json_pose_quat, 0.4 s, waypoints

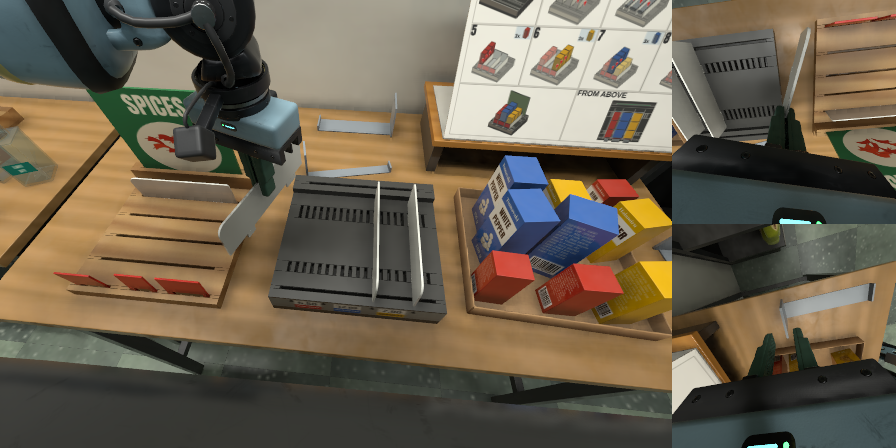R 511 -577 952, 0 0 -100, -100 2 0, 26. L 455 125 992, 0 0 -100, 34 94 0, 2. Base. Camera 195 6 1275, 58 5 -81, 8 -100 0
{"right": {"position": [0.511, -0.577, 0.952], "rotation": [0.002, 0.701, -0.713, 0.000], "gripper": 0.026}, "left": {"position": [0.455, 0.125, 0.992], "rotation": [0.001, -0.173, -0.985, -0.001], "gripper": 0.002}, "base": [0.000, 0.000, 0.000]}

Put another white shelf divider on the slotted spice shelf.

{"left": {"position": [0.445, 0.060, 0.984], "rotation": [0.001, -0.022, -1.000, 0.002], "gripper": 0.000}}
